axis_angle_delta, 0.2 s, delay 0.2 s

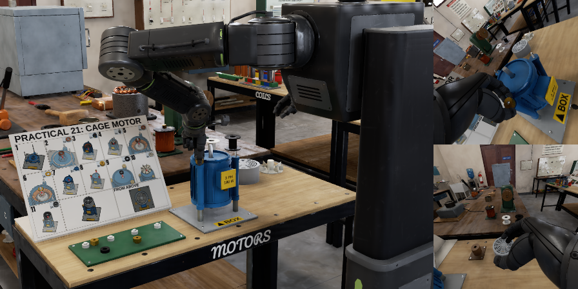R 526 -223 1022, 23 67 -71, 95 -32 0, 35, tips 13 15 104, 20 63 105, 5 63 105, -8 34 56, -18 33 50. L 455 132 951, 0 0 -100, -86 51 0, 17, tips 13 -22 104, 21 -52 106, 6 -52 105, -9 -36 47, -18 -35 42. Base. Camera -796 942 1412, 79 -55 -27, -57 -82 -1

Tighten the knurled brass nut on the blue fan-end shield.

right position: 0.0 0.0 0.0; rotation: 0.96 0.29 0.01 0.1; gripper: 3.5; thumb: 0.0 0.0 0.0; middle: 0.0 -0.1 0.0; ring: 0.0 0.0 0.0; little: 0.0 0.0 0.0
left position: 0.0 0.0 0.0; gripper: 3.3; thumb: 0.0 0.4 0.0; index: 0.0 -1.3 0.0; middle: 0.0 -0.9 0.0; ring: 0.1 0.2 0.5; little: 0.0 0.2 0.5
base: 0.0 0.0 0.0
